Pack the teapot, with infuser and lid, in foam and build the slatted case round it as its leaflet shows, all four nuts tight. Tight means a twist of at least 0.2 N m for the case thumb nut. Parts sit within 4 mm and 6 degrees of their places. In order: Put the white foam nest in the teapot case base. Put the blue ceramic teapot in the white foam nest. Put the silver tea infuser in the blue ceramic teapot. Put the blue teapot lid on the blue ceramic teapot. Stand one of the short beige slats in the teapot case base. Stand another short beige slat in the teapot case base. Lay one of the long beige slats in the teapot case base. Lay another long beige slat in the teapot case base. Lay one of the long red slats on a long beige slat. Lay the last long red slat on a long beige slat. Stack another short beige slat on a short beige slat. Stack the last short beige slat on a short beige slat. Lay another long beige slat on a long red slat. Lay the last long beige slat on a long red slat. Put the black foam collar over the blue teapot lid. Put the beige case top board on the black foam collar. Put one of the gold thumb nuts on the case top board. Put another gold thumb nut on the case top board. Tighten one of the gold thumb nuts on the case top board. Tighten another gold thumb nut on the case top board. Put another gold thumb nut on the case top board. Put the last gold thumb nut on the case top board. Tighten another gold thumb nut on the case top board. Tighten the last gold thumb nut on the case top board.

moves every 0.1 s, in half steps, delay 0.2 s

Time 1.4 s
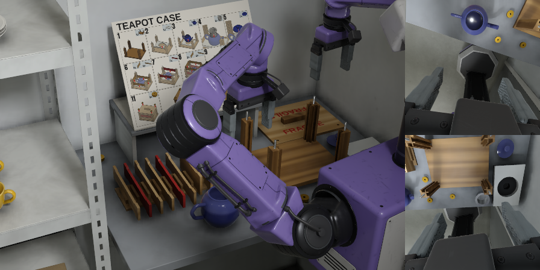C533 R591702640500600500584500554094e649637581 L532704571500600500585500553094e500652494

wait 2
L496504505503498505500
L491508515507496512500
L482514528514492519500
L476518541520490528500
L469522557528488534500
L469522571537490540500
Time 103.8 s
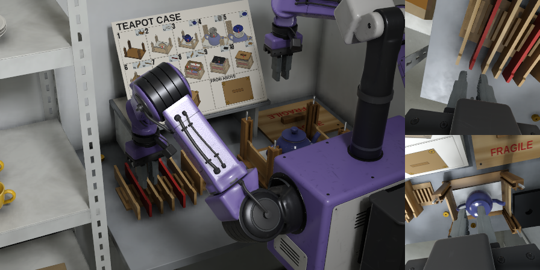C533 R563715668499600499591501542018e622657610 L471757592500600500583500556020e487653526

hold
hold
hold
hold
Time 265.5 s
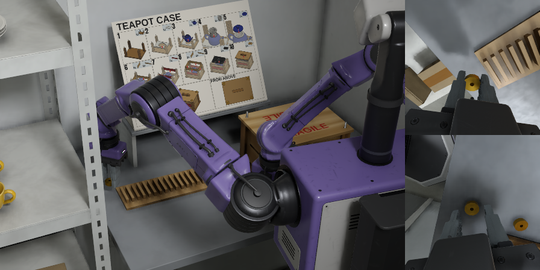C533 R550778593500600500418500558040e609664587 L444772611500600500594500465024e482673551

R500518500502500499500e501522516
R498510501e502514511
Re501508506
R500502500500500500500
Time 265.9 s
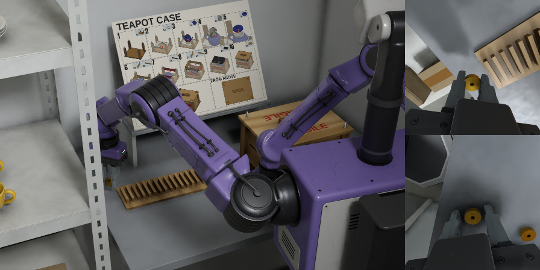C533 R550782593500600500418500558040e609667589 L444772611500600500594500465024e482673551

R500500500500500500460
hold
R500500500
hold
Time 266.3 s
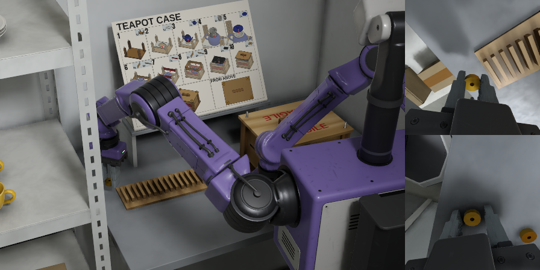C533 R550783593501600500418500558026e609668590 L444772611500600500594500465024e482673551

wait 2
R501468502 L527480502
R503432505 L557462504500498500500
R507394512 L593444506500496500500
R512374519500498500500 L619438506500494500500
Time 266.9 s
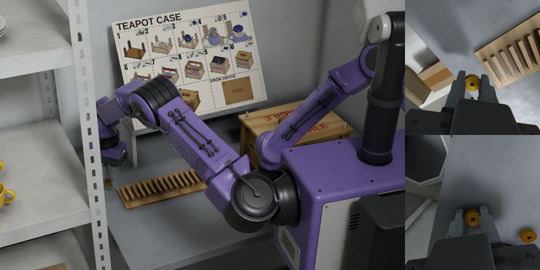C533 R550781593501600500418500558025e610666590 L445771611500600500594500465024e483670550

R516364525 L635438505500494500500
R514360534 L641440506499494498500
R515360540497498499500 L643444510499494498500
R520360547 L642446513499494498500
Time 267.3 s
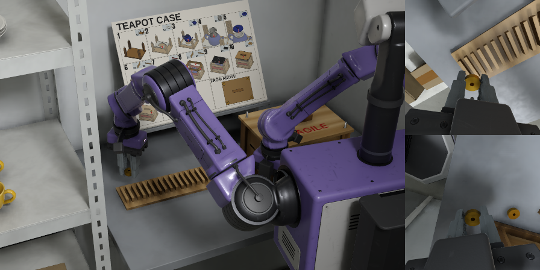C533 R551763596500600501418500557025e620657588 L463762613499600501595501467024e493658549

R528366556500496500500 L643446514499494498500
R537376571500494500500 L643446517499494498500
R547402591500494500500 L643446517499494498500
R553430611500494500500 L643446514499494498500
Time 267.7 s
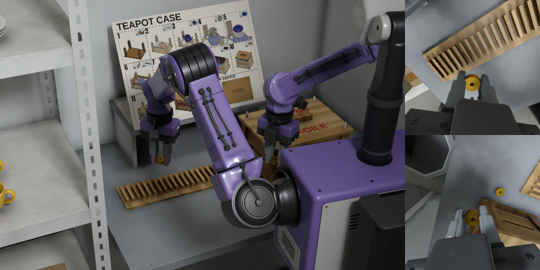C533 R554741603500600500417500556025e631650587 L484753615500600500596500471024e505650548

R560460626500492500500e548524536 L642448513499494498500
R562480633500492500500e543534542 L641448511500494500500
R564494637500492500500e535540544 L646448510500494500500
R563500635502492499500e525542541 L648446511500494500500
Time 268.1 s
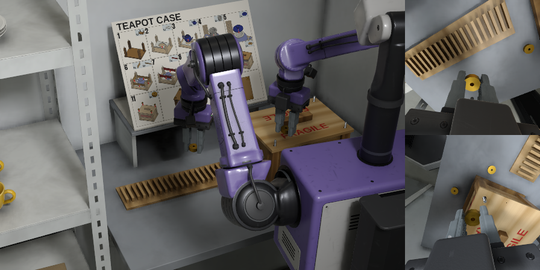C533 R562730620500600500415500553025e639653591 L506745617500600500597500474024e518644546

R565500634502492499500 L647446512499494498500
R565500634502492499500 L642446513499494498500
R565500634502492499500 L645456513499494498500e547500499
R563502635502492499500 L644472511499494498500e525508510
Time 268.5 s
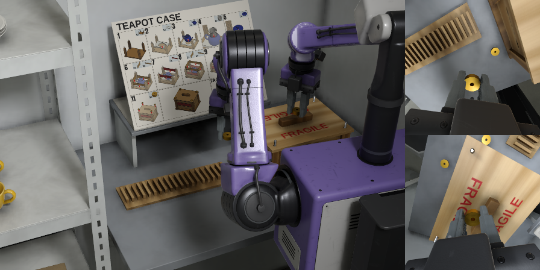C533 R572730641500600500413500549025e643659597 L529737619499600500597501477024e530642544

R560510634 L624502510e503516524
R557520629503494501500 L596526506499496498500e499522529
R546536608503494501500 L557532504
R532546581 L530522503
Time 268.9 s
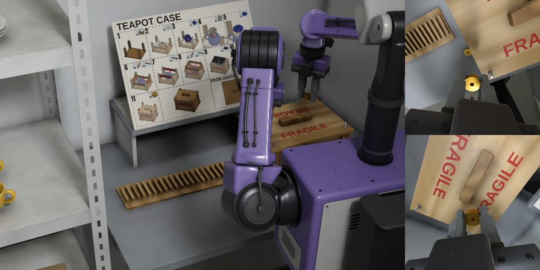C533 R582730662500600500411501546025e641669603 L550733620499600500598501480024e533643547

R518538548
R508522524 L503502498
hold
R498502501500500500500
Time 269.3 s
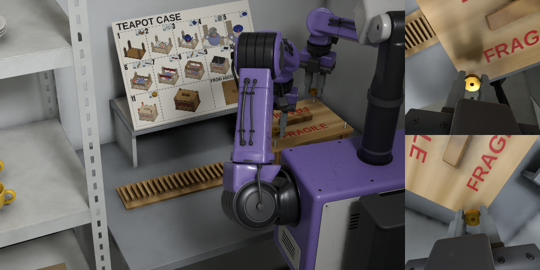C533 R587736674500600500410500543025e638676606 L555737621500600499598500481024e534645548

hold
hold
R500498500
hold
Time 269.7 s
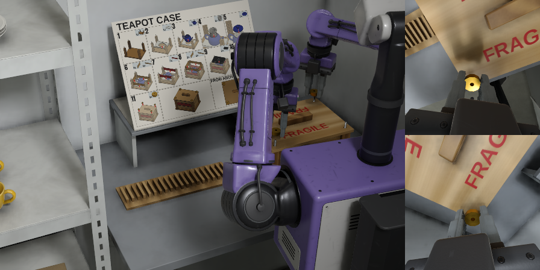C533 R587737675500600500410500543025e637677606 L555737621500600500598500481024e534645548

L500500496
R504500507 L498502485
R508502514 L497504473
R508504514 L497506473
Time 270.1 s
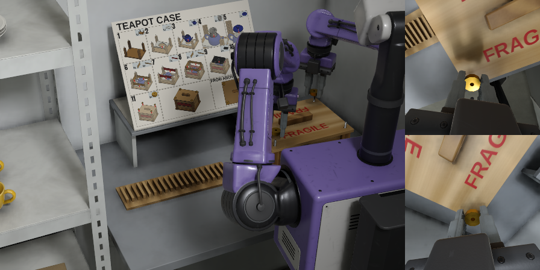C533 R587737675500600500410500543025e637677606 L555737621500600500598500481024e534645548

R505504508 L500506481
R501506502 L501506490
R500508500 L502508496
R499512498 L502512499
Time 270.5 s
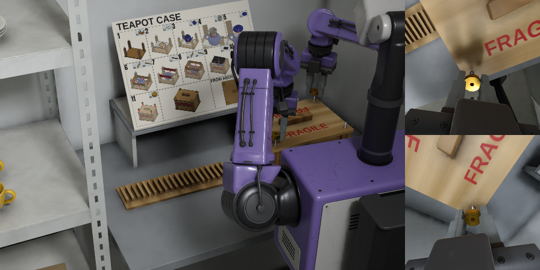C533 R588737677500600500410500543025e636679607 L555738617500600500598500481024e533643546

R501512497 L502514499
R501510497
hold
L499508498500500500500
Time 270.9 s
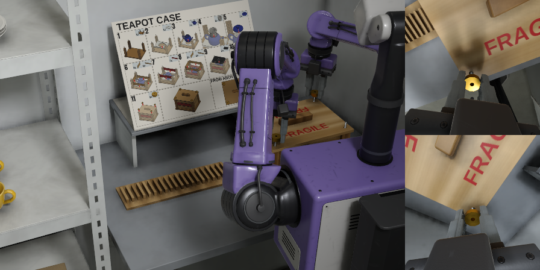C533 R588739676500600500410500543025e637679607 L555739617500600500598500481024e534643546

hold
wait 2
R497502502 L498504501
R495498503 L498502504
R494498501 L496502500
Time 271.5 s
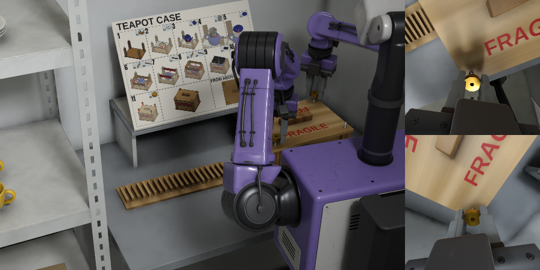C533 R588739676500600501410500543025e637679607 L555739617500600501598500481024e534643546

R493498497 L494502499
R499500494 L497502495
R502500492 L502500492
R507500496 L505500492
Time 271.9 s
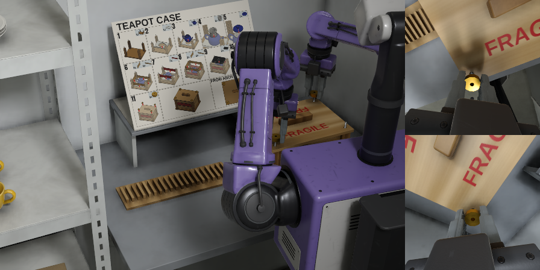C533 R588739676500600500410500543025e636679607 L555739617500600500598500481024e533643546

R509498499 L507502496
R508498505 L506502501
R503500508 L504502507
R495502508 L500502507
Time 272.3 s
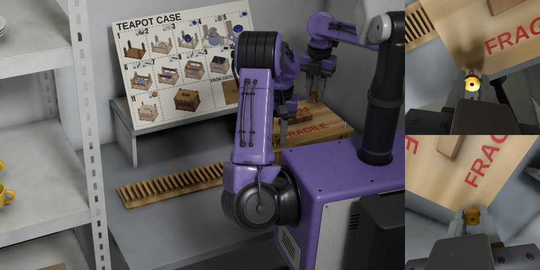C533 R589739676500600500410500543025e638678607 L555739616500600500598500481024e534643546

R492502505 L494504506
R493504500 L494506501
R498506497 L496510498
hold
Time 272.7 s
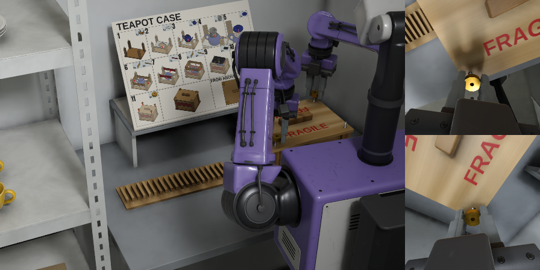C533 R588739677500600500410500543025e636679607 L555739617500600500598500481024e534644547

hold
hold
L501504497
hold
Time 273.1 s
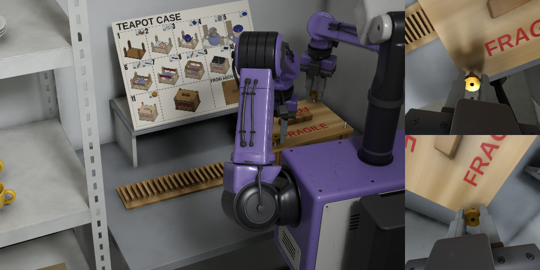C533 R588740677500600500410500543024e637679607 L555740617500600500598500481024e534644547

R500498496
hold
hold
hold
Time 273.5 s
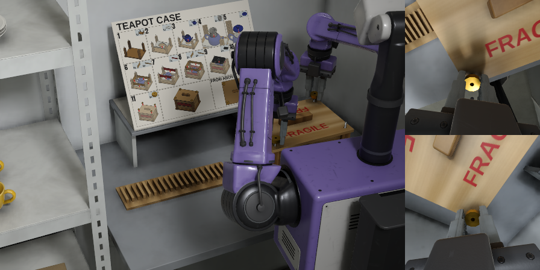C533 R588740677500600500410500543024e637679607 L555740617500600500598500481024e534644547

R500508496 L501508497
R500514496500508500500 L501514497500506500500
R500516496500544500500 L501516497500538500500
R498512497498590501500 L501510497500574500500
R500506496498626501500 L501504497500606500500
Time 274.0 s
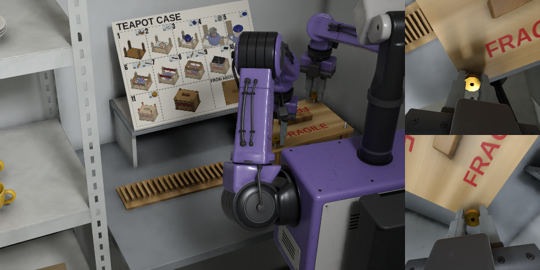C533 R588741677500600501411500545024e637679607 L555742617500600500598500479024e534644548

R500500496498646501500 L501500497500620500500
R500498496500652500500e486486492 L501500497500626500500
R500498496500654500500 L501500497500626500500
R501498494497654499500 L501500497500628500500
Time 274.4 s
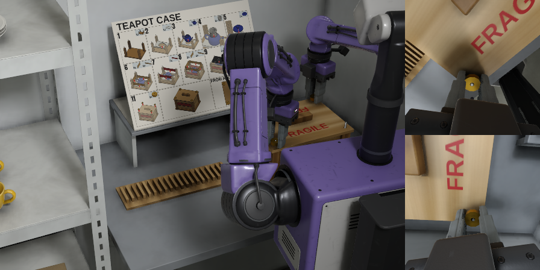C533 R589742677500600500445499584024e635677606 L555742617500600500580500439024e528645549

R501500494497654499500 L499500498500628500500
R500500493498654501500 L499500498500626500500
R500500493498654501500 L499500498500626500500
R500500493498654501500 L500500500500626500500
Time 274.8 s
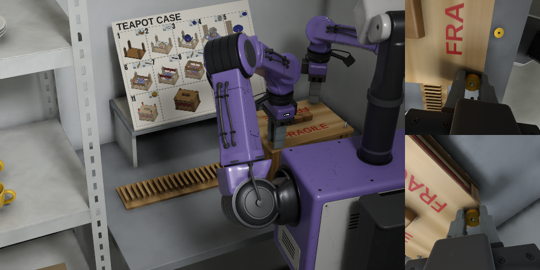C533 R589742677500600500534500594024e632675604 L555743617500600500515500401024e516650552

R497498492498654501500 L500500500500628500500e442544520
R497498492497654499500 L500500500499628498500
R497498492498656501500 L500500500499626498500
R496498490497656502500 L500500500500626500500
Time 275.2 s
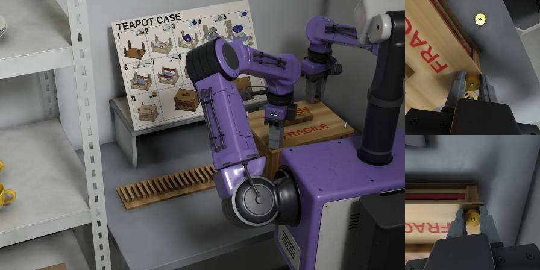C533 R590743676500600501592500540024e629673603 L555743616499600500449500414024e507656555

R495498492499656503500 L500500500502626499500
R495498492499654503500e484494493 L501500502502628499500
R495498492499654503500 L501500502502628499500
R493496493499654503500 L501500502502628499500e466552517
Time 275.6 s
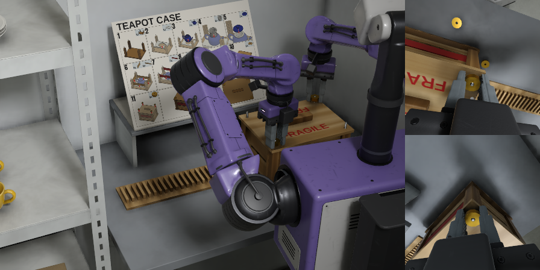C533 R590743676500600501591500459024e625672601 L555743616499600500406499465024e501662557

R493496493499654503500 L501500502502626499500
R491496494499654503500 L503500501499626498500
R491496494499648503500 L503500501499620498500
R491496494499610503500 L503500501499590498500
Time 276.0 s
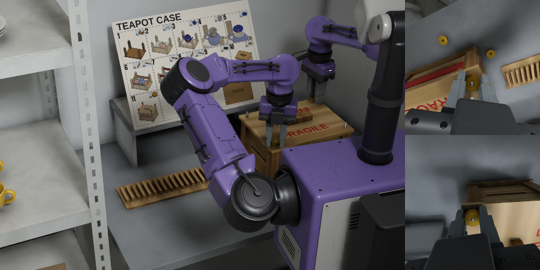C533 R589743675501600501533500406024e622672600 L554743616499600500405499532024e496669559

hold
hold
hold
hold
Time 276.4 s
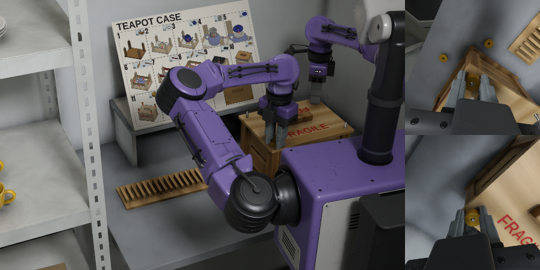C533 R589743675501600500477500403024e621673600 L554743616499600500430500571024e494673560

hold
R492496495501458502514 L503500501501456497515e504492500
R492496495499416503510 L503498501502412499510
R495496496501380502500 L503498501502374499500
